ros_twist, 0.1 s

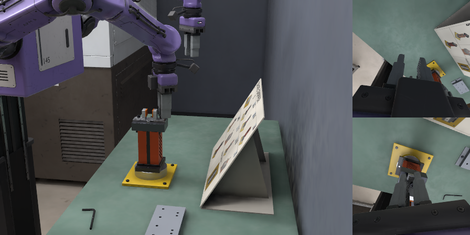R 460 19 205, 0 -1 -100, 58 -82 1, 14. L 459 338 331, 0 0 -100, 72 -69 0, 28. Base. Camera 838 -1147 593, -27 91 -31, 96 28 0

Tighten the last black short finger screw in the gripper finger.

right_twist: {linear: {x: -0.002, y: 0.003, z: -0.001}, angular: {x: 0.01, y: 0.04, z: 0.19}}
right_gripper: {position: 0.014}
left_twist: {linear: {x: 0.000, y: 0.000, z: 0.000}, angular: {x: 0.00, y: 0.00, z: 0.00}}
left_gripper: {position: 0.028}
cmd_vel: {linear: {x: 0.000, y: 0.000}, angular: {z: 0.00}}
